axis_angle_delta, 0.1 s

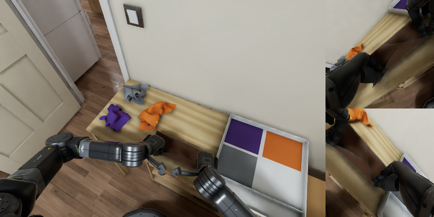R 442 -116 862, 0 0 -100, 96 27 0, 0, tips 16 39 126, 25 49 125, 9 50 127, -10 43 56, -22 42 51. L 420 70 861, 0 0 -100, -100 8 0, 0, tips 16 -46 124, 25 -49 125, 5 -44 124, -10 -43 56, -22 -42 51. Base. Camera 182 -123 1613, 50 31 -81, 47 -88 -5

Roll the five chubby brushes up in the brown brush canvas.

right position: -0.2 -0.1 0.0; rotation: -0.66 -0.10 -0.75 0.3; thumb: 0.1 2.3 -0.8; index: -0.4 -0.9 -0.3; middle: -0.3 -1.0 -0.5; ring: 0.0 0.0 0.0; little: 0.0 0.0 0.0
left position: -0.2 0.1 -0.1; rotation: 0.43 0.90 0.02 0.1; thumb: 0.0 -1.1 -0.5; index: -0.4 1.0 -0.3; middle: 0.0 0.3 -0.2; ring: 0.0 0.0 0.0; little: 0.1 0.1 0.1
base: 0.0 0.0 0.0
